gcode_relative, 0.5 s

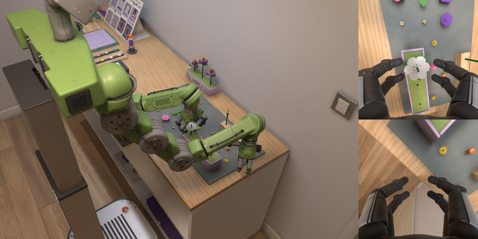R 547 -358 85, 0 0 -100, 72 69 0, 40, tips 18 -28 147, 18 28 146, -18 28 147, -18 -28 146. L 485 -61 119, 19 18 -97, 97 -17 16, 58, tips 18 37 137, 18 -37 137, -18 -37 138, -18 37 137. Base. Camera -178 -898 1180, 42 59 -69, 82 -57 0

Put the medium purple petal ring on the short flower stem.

T1 G91 G1 X0.0 Y0.0 Z0.0 A0.0 B0.0 C0.0 S39.9
T2 G91 G1 X38.7 Y35.5 Z21.2 A-4.1 B2.0 C8.1 S48.5
T2 M100 (thumb) 0.0 -5.4 -1.9
T2 M100 (index) 0.0 7.5 -1.6
T2 M100 (middle) 0.0 6.0 -0.1
T2 M100 (ring) 0.0 -6.3 -1.3
